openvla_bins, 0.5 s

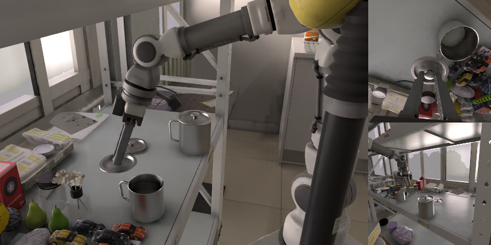R -145 74 718, -34 88 34, 17 41 -90, 21. Camera 485, 0 -91 -41

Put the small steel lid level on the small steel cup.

142 133 121 128 128 128 0
